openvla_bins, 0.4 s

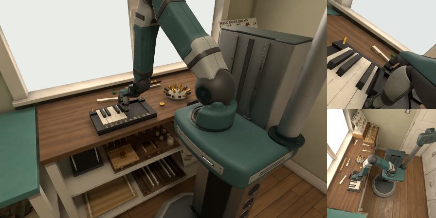R -213 -9 997, -25 80 54, -50 -59 63, 53, tips 15 1 124, 15 93 125, 7 44 67. Base. Camera 574, 0 -84 -54

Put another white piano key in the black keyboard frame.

129 101 111 128 129 128 123 128 131 128 129 124 128 128 128 131 128 128 128
